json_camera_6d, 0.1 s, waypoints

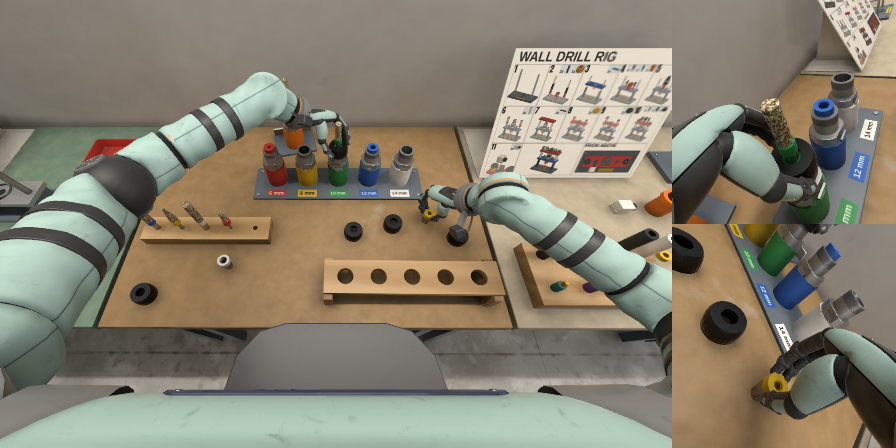R 227 -26 652, 0 48 88, -50 -76 42, 17, tips 13 24 105, 20 53 105, 6 55 105. L 4 -183 640, 38 68 63, -60 70 -39, 41, tips 16 -10 105, 21 -64 105, 6 -64 105. Base. Head 0 56. Camera 1395, 0 -48 -87
{"right": {"position": [0.227, -0.026, 0.652], "rotation": [-0.868, 0.435, -0.242, -0.497, -0.760, 0.419], "gripper": 0.017, "thumb": [0.013, 0.024, 0.105], "index": [0.020, 0.053, 0.105], "middle": [0.006, 0.055, 0.105]}, "left": {"position": [0.004, -0.183, 0.640], "rotation": [0.706, 0.234, -0.669, -0.600, 0.699, -0.389], "gripper": 0.041, "thumb": [0.016, -0.010, 0.105], "index": [0.021, -0.064, 0.105], "middle": [0.006, -0.064, 0.105]}, "base": [0.000, 0.000, 0.000], "head": [0.000, 0.979]}

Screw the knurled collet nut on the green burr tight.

{"right": {"position": [0.226, -0.026, 0.651], "rotation": [-0.868, 0.435, -0.242, -0.497, -0.760, 0.418], "gripper": 0.002, "thumb": [0.014, 0.040, 0.099], "index": [0.019, 0.047, 0.103], "middle": [0.006, 0.046, 0.101]}, "left": {"position": [0.002, -0.184, 0.640], "rotation": [0.767, 0.156, -0.623, -0.498, 0.757, -0.424], "gripper": 0.042, "thumb": [0.015, -0.010, 0.105], "index": [0.021, -0.065, 0.105], "middle": [0.006, -0.065, 0.105]}, "base": [0.000, 0.000, -0.001], "head": [-0.001, 0.979]}
